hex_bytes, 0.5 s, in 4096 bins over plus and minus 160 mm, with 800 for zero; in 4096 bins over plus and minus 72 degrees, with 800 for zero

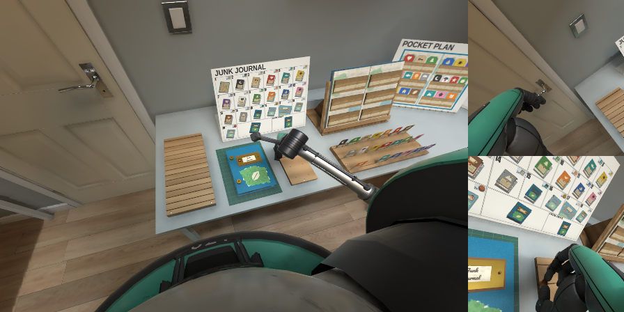R 174 537 374, 1 100 0, 30 0 95, 1, tips 17 34 106, 19 56 108, 6 45 62, -10 43 56, -22 41 51. L -363 72 242, 0 100 0, 25 0 -97, 96, tips 15 12 123, 21 -106 124, 4 -106 125, -13 -107 122, -28 -104 102. Base. Head -14 54. Camera 579, 1 83 56, 100 -1 0

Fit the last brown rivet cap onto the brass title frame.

9AF7E27FE8037FE5C5FFF800800800800800800800800800800800800800800800800800800800800800000800800800800800800800800800800800800800800800800800800800800
